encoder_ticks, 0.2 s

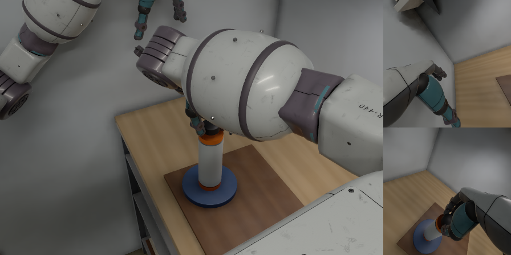R joints 125 23 -99 115 60 -89 104, 664 80 222, -1 2 -100, 98 -17 -1, 29, tips 20 33 153, 31 81 154, 6 83 153. L joints 79 42 -17 106 46 -106 24, 761 346 342, 0 0 -100, -100 0 0, 119, tips 21 13 152, 30 -130 154, 6 -130 154. Torso joints 453. Camera 192 -350 767, 52 54 -66, 71 -71 -2
3472,2306,923,3352,2728,1038,3234,29,20,33,153,31,81,154,6,83,153,2945,2521,1852,3253,2570,845,2323,119,21,13,152,30,-130,154,6,-130,154,453

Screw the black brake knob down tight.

3486,2215,903,3265,2837,870,3513,14,25,64,142,30,64,148,7,74,150,2940,2522,1853,3253,2570,848,2323,119,21,13,152,30,-130,154,6,-130,154,455
